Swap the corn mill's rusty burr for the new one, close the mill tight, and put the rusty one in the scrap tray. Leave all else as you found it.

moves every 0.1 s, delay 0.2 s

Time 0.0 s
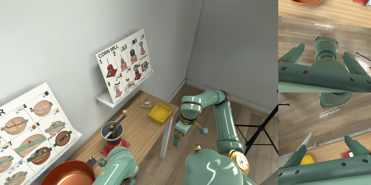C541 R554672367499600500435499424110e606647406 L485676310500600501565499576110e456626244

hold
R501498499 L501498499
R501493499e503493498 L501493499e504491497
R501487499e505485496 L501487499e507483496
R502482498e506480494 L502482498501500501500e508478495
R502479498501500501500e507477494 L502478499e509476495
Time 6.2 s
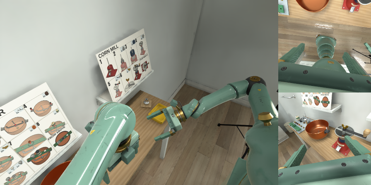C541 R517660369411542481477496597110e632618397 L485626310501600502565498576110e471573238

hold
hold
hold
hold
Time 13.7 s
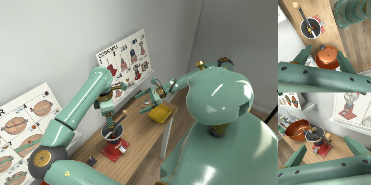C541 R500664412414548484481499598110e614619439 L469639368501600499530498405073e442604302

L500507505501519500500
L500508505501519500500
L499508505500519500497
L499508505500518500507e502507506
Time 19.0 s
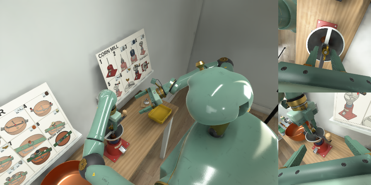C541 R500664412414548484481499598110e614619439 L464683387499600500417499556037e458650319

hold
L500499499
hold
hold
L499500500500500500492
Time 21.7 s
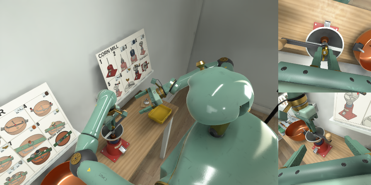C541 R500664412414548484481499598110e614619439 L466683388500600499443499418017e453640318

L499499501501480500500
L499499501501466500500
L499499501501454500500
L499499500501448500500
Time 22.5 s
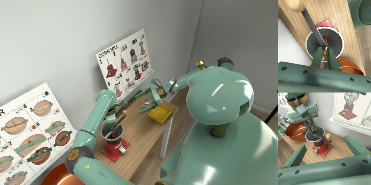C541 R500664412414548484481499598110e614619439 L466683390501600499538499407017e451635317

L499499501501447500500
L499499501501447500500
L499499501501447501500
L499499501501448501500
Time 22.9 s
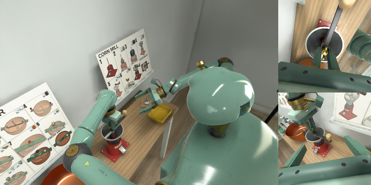C541 R500664412414548484481499598110e614619439 L464683390501600500593499462017e450630318

L499500501501448500500
L499500501501447500500
L499500501500447501500
L499500501500448501500
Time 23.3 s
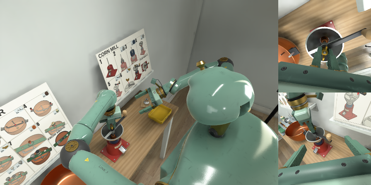C541 R500664412414548484481499598110e614619439 L463683390501600501592499540017e450625318

L499500501500448500500
L499500501500447500500
L499500501500447500500
L499500501500448500500
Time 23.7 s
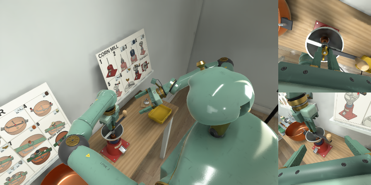C541 R501664412414548484481499598110e614619439 L462683389500600501536499593017e450619318

L499500501500449500500
L499500501500456500500
L499500501500464500500
L500500501500468500500e509477507
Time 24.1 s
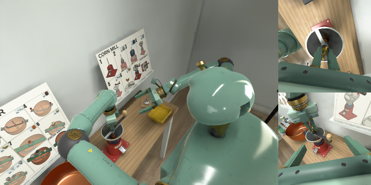C541 R501664412414548484481499598110e614619439 L463683387499600501460499592017e451613319

Re500500500 L501500501500472500500e520459512
L500500501500476500500e527456515
L499499501500484501500e522470511
L499499501500493501500
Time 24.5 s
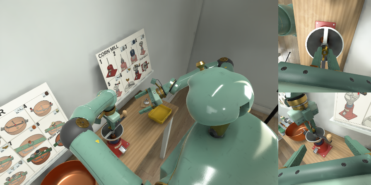C541 R500664412414548484481499598110e614619439 L463683387499600501424499565017e455602322

hold
hold
L499498501
L499497501
L499496501
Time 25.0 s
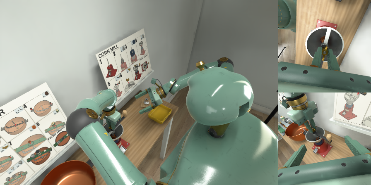C541 R500664412414548484481499598110e614619439 L463683387499600501417499556017e461595325

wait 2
L499498501500501501540
L500499501500502501540
L500499501500510501540
L500499501500521501540
L500499501500535501540
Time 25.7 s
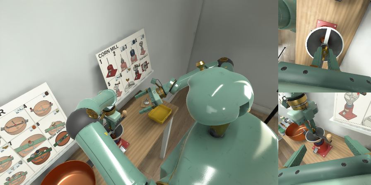C541 R500664412414548484481499598110e614619439 L463683387499600501418499558017e460595325

L501500499500547501511
L501500499500552500500
L500500499500552500500e487522493
L499500500500552501500
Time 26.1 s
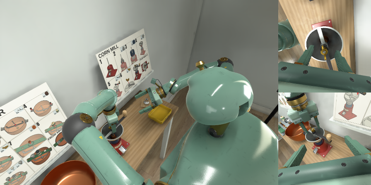C541 R500664412414548484481499598110e614619439 L463683388499600501463498593060e457599323

L499500499500552501500
L500500499499552500500
L501500499499552500500
L501500500500552500500
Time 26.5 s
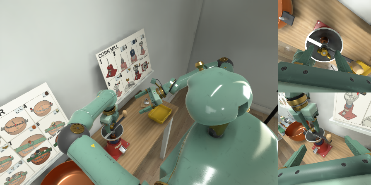C541 R500664412414548484481499598110e614619439 L462683389499600502540498592060e452607320

L500500500500552500500
L500500500500552501500
L500500500500552501500e499510498
L500500500500552500500
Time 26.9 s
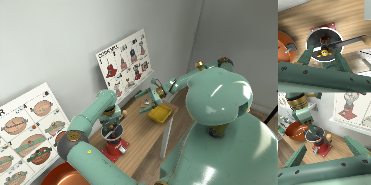C541 R500664412414548484481499598110e614619439 L463683390501600501593499536060e450614319

L500499499500552500500
L500500499500552501500
L500500500500552501500
L501500500499552500500
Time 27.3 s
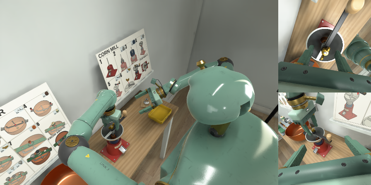C541 R500664412414548484481499598110e614618439 L464683391501600501591499458060e450620318

L501500500499553500500
L501500500500553500500
L500500499501552501500
L500499499500552501500
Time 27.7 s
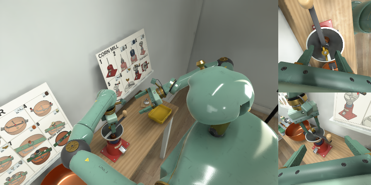C541 R500664412414548484481499598110e614618439 L466683390501600499534499406060e450625318

L500499499500552500500
L501500500500552500500
L501500499500552501500
L501500499500552501500
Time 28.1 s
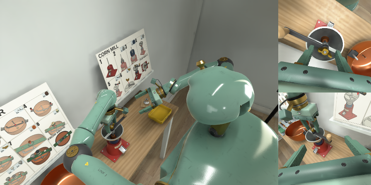C541 R500664412414548484481499598110e614618439 L466683388500600499457499410060e450631317

L500500500500552500500
L500500500500552500500
L500500500500552500500
L500499500500552500500
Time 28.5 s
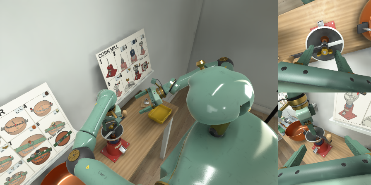C541 R500664412414548484481499598110e614618439 L465683387499600500405499468060e452636317

L501500500500550501480
L501500500500540501500
L501500499500527500500
L500500499500513500500
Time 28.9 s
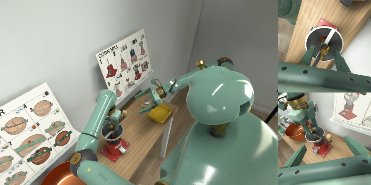C541 R500664412414548484481499598110e614618439 L464683387498600500409498541041e453640318

hold
hold
hold
L500499500
hold
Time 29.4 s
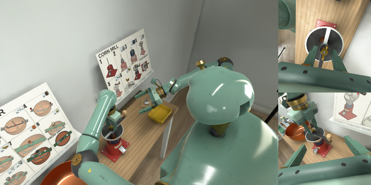C541 R500664412414548484481499598110e614618439 L463683387498600501418498557040e454642318

hold
hold
L501499499500500500488
L501499499500500500460
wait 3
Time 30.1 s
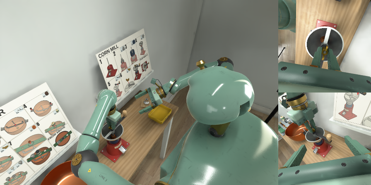C541 R500664412414548484481499598110e614618439 L463683387498600501417498556017e454642318

L500500499500499500500
L500500499500491500500
L500500499500480500500
L500499499500466500500
L500499499500454500500
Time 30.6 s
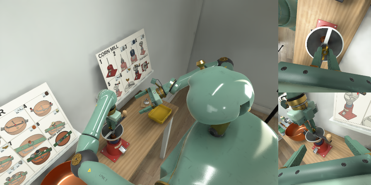C541 R500664412414548484481499598110e614618439 L464683387498600501412498548017e454641318

L501499499500449500500
L501499499500448499500
L501499499501447499500
L501498499501447499500
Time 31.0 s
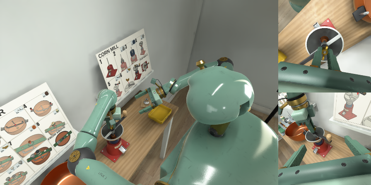C541 R500664412414548484481499598110e614618439 L465683387498600499402498482017e452637318

L501498499500447499500
L501498499500448499500
L501498499501448499500
L501498499501447499500
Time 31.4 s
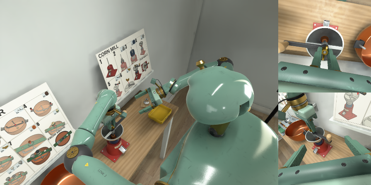C541 R500664412414548484481499598110e614618439 L466683388499600499444499417017e451632317

L501498499501447500500
L501498500501448500500
L501498500501448500500
L501497500501448500500
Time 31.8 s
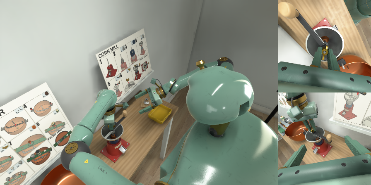C541 R500664412414548484481499598110e614618439 L466683389500600499520499402017e450627317

L501497500501448500500
L501497501501448500500
L500497501501448500500
L500497501501447500500
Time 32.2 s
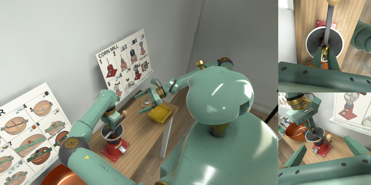C541 R500664412414548484481499598110e614618439 L465683390501600500584499446017e450621318

L500497501501447500500
L500497501501448500500
L500497501501448500500
L500497501501447500500
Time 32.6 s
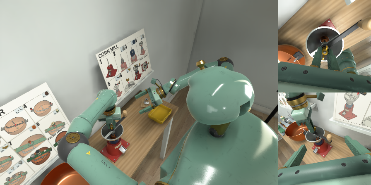C541 R500664412414548484481499598110e614618439 L463683390501600500598499522017e450616319

L500497501501447501500e505480503
L499497501501448501500
L499497501501448501500
L499497501501448501500
